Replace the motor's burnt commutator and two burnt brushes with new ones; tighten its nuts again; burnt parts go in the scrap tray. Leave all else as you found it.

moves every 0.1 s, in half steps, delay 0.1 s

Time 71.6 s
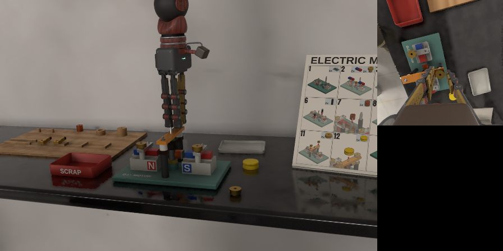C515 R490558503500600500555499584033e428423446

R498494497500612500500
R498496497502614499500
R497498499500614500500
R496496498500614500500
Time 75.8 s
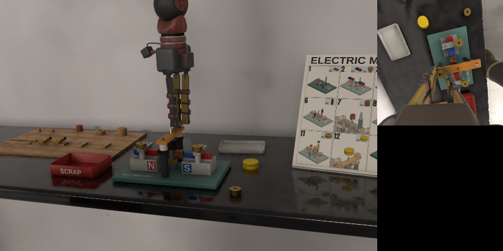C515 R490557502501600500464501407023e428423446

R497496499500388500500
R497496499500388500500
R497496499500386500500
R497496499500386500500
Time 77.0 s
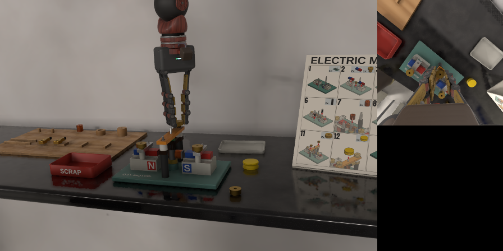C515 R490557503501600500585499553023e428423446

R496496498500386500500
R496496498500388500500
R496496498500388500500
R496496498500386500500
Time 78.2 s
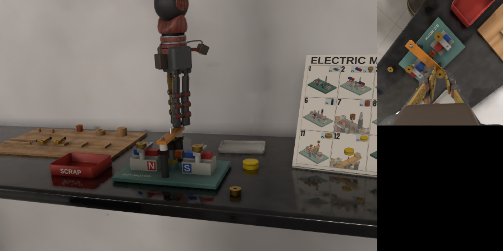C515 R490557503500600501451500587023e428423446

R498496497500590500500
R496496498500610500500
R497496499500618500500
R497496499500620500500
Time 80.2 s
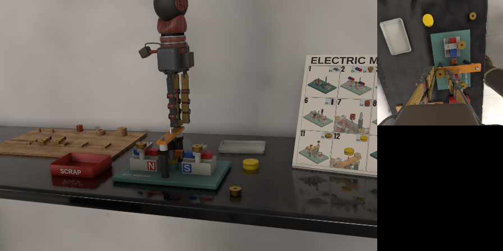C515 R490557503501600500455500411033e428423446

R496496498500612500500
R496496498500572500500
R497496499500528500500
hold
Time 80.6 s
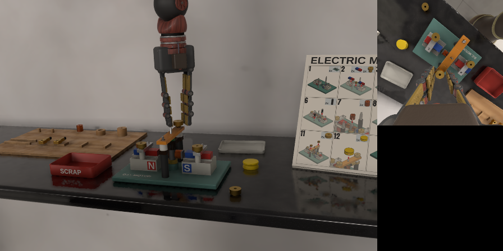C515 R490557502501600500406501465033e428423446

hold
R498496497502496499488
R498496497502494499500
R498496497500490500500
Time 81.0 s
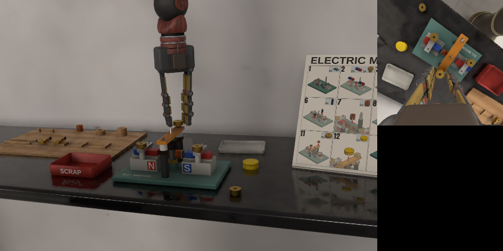C515 R490557503501600500406501466033e428423446

R497496499500480500500
R497496499500448500500
R496496498500412500500
R499496498500390500500
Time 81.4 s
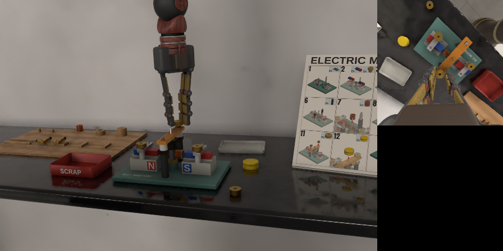C515 R490557503501600501414501448024e428423446

R499496498500382500500
R499496498500380500496
R499496498499380498500
R497496499499378498500
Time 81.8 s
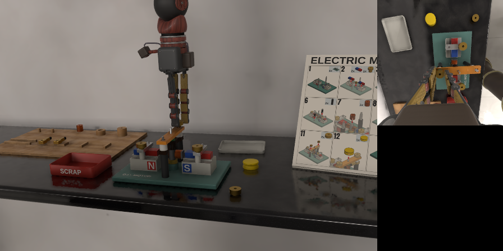C515 R490557502501600501481501402024e428423446

R497496499500378500500
R497496499500378500500
R497496499500380500500
R497496499500380500500
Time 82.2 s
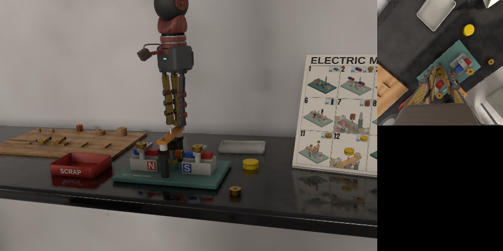C515 R490557502501600501564500423023e428423446

R497496499500378500500
R496496498500378500500
R496496498500380500500
R496496498500380500500
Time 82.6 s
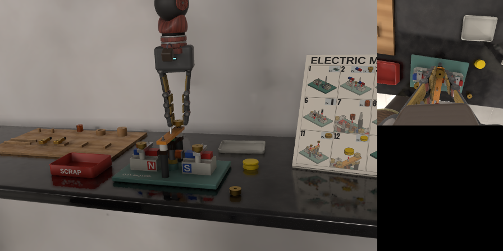C515 R490557502500600501600500501023e428423446

R496496498500378500500
R496496498499378498500
R496496498500378500500
R496496498500380500500
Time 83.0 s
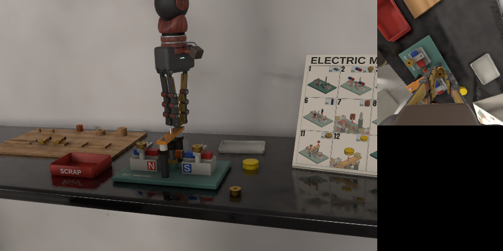C515 R490557503501600500562499578023e428423446

R496496498500380500500
R496496498500378500500
R496496498500386500500
R498494497500428500500
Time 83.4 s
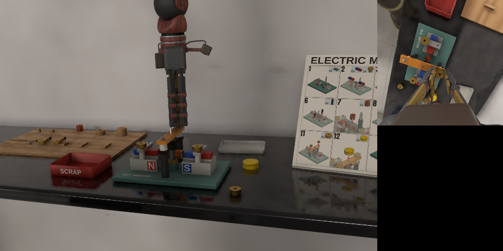C515 R490557503501600500479500598023e428423446

R498492497
R498490497500496500500
R498490497
hold
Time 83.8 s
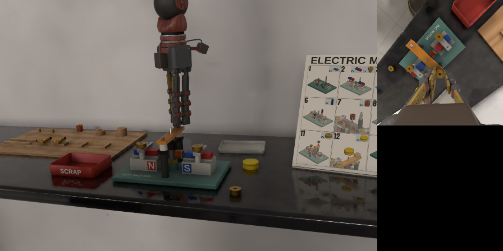C515 R490557503501600500449500586023e428423446

hold
hold
R497480499
R501468495502506499500
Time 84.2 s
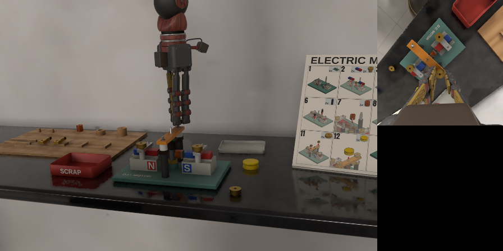C515 R490556502501600500449500586023e428422446

R520472475502532499500
R540492446501564502500
R558514429501586502500
R568530423500596500500
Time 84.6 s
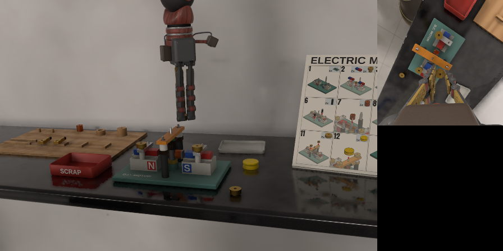C515 R496553496500600501478499598023e429420442

R569536420499598498500
R567536421499600498500
R566534422499602498500
R565534420499602498500
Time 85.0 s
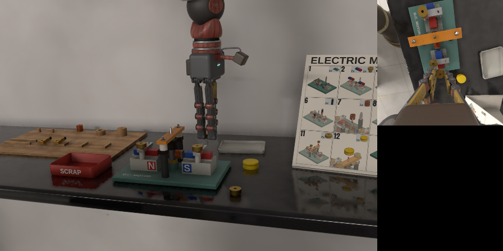C515 R511561479500600501549499587023e439426435

R569534420499602498500
R569536420500600500500
R566538422502598499500
R562536427501596497500
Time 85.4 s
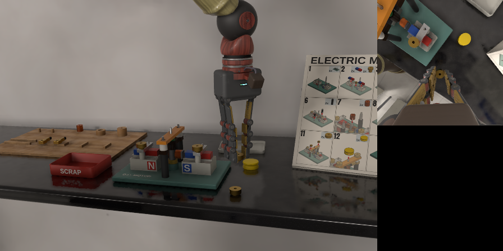C515 R526569463499600501595500531023e449435428

R551538437499586498500
R539540452499570498500
R519542473499542498500
R504536491
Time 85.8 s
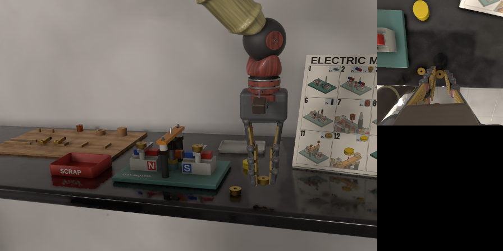C515 R537579451500600501597500474023e457444422

R496526498499502498500
R497516499
R497506499
R496500498
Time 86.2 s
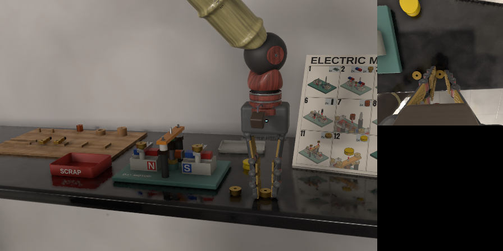C515 R537584451501600500596499471023e459449422

hold
hold
R496500498500500500515
R496500498500500500511
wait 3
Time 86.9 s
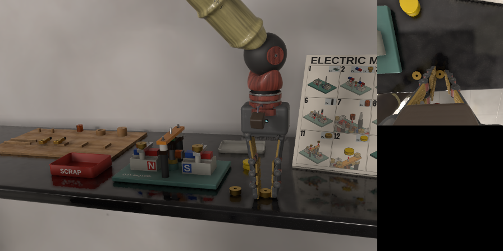C515 R537584451501600501596499471023e459449422

hold
hold
hold
R496484498
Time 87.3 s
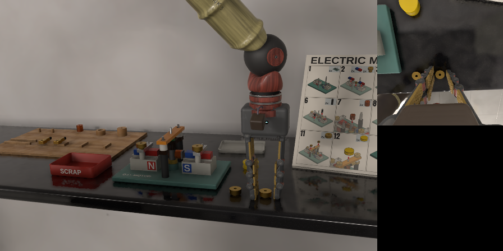C515 R537585451501600500596499471035e459450422

R498464497
R496440500
R491420505
R475414517
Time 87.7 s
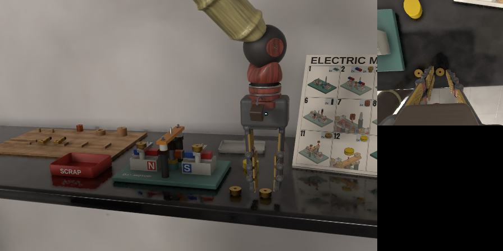C515 R537579451501600501596499471035e457445421

R454418532
R432432547
R420450558
R415464564
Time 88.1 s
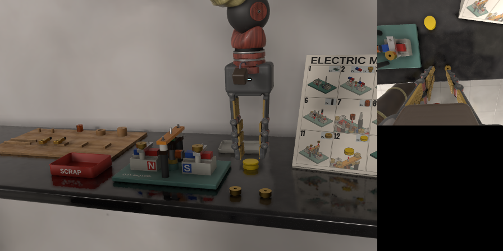C515 R528563457502600501596499471035e449431423

R413470565
R413470565
R412470563
R411472561
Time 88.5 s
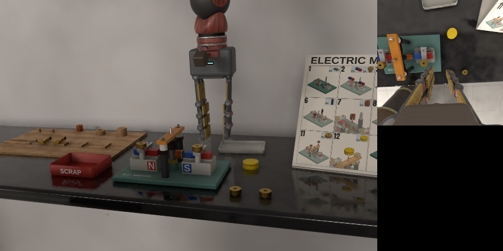C515 R510556471502600500596498471035e438421430

R415472561
R426476555
R437484546
R454494532
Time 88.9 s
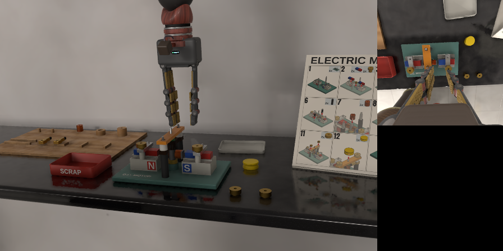C515 R493551484502600500596498471035e427415435

R471504517
R485506506
hold
hold
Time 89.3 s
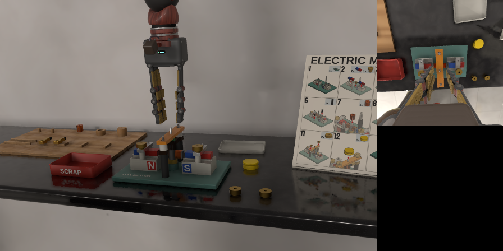C515 R486552489501600500596499471035e424414438

hold
hold
R497516499
R499534498
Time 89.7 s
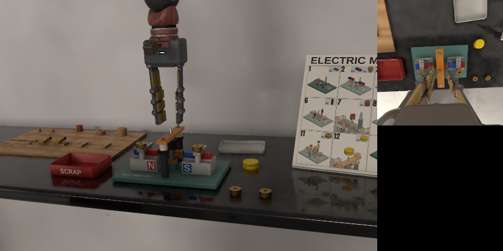C515 R486552489501600501596499471035e424414438

R498540497
R499528498
R498512497
R496502498
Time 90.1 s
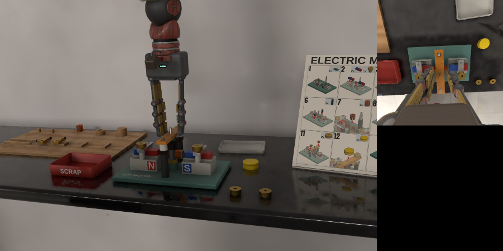C515 R486560489501600500596500471035e427418440

hold
hold
R498496497500500500485
hold
R499496498
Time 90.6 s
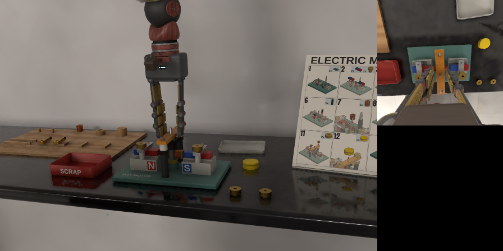C515 R486561489501600501596499471035e427419440

hold
hold
hold
hold
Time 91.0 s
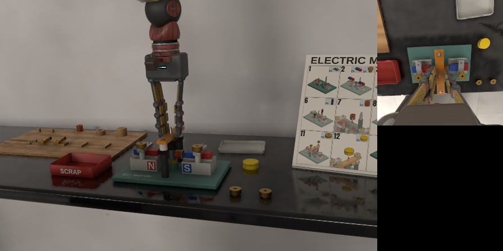C515 R486561489501600501596499471024e427419440

hold
R498494497500500500495
R498480497
R499464498
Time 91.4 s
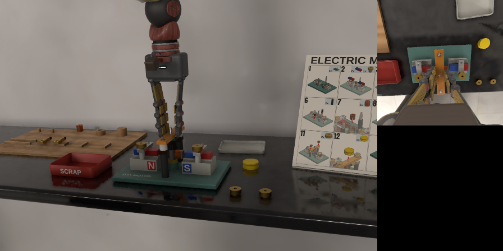C515 R486560489501600501596500471023e427419440

R497450499
R501448495
R527460482
R558482468
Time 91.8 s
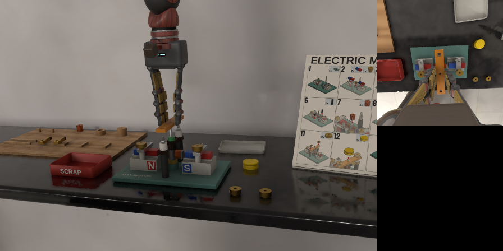C515 R486552489501600501596499471023e424414438

R581502457
R594516450
R595522449
R593524448
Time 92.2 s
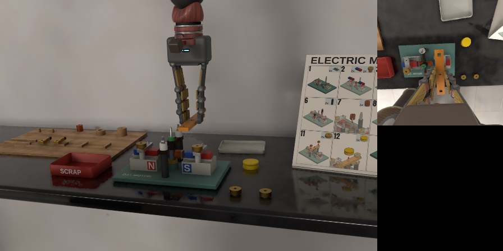C515 R502552481500600501596500471023e433419434

R589526450
R587530451
R584534453
R585536455
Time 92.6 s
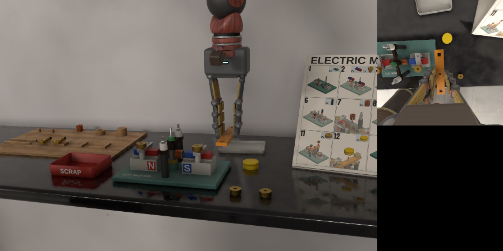C515 R522558471500600500596500471023e445429430

R582538454
R582536454
R580536455
R577540457
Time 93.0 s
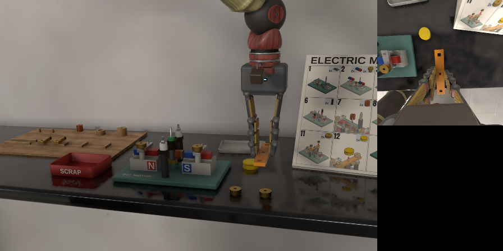C515 R540567462500600500596500471023e457444426

R561548466
R541554476
R518550487
R502540496
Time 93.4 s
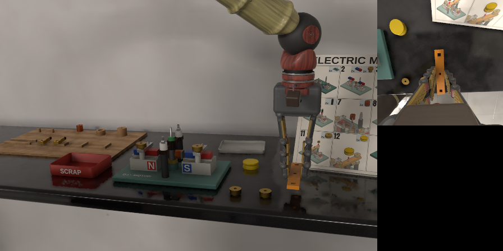C515 R554578455499600500596501471023e465461423

R497524502
R496514500
R497506499
hold
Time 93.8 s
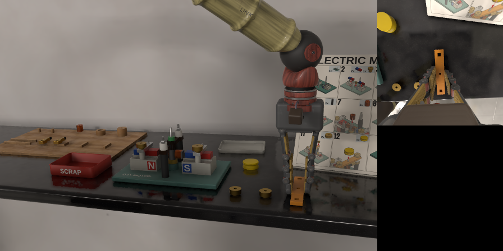C515 R555585454501600500596499471023e466466423

hold
R496496498
hold
hold
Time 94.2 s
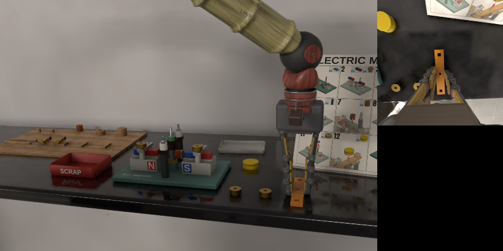C515 R555585454501600500596499471023e466467423

hold
R496496498500500500514
R497496499500500500509
hold
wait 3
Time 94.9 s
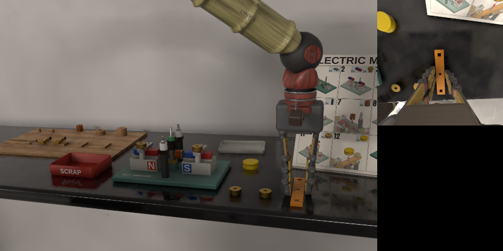C515 R555585454501600500596499471031e466467423

hold
R496484498
R496470498
R491444501502500499500
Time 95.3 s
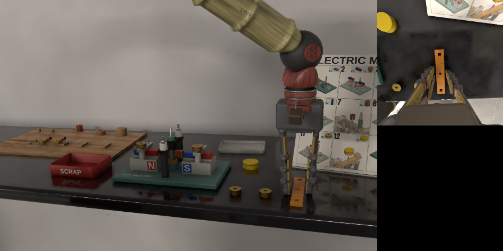C515 R555584455501600500596499471032e466466423

R480424505
R459416517
R432426530
R415442541
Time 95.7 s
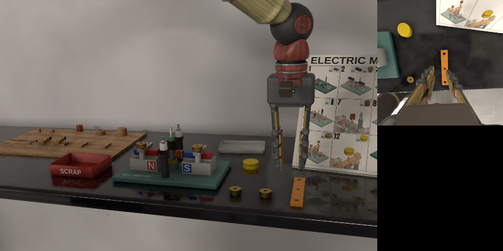C515 R549569457502600501596499471032e462452423

R406458546
R402470546
R400470547
R400468547
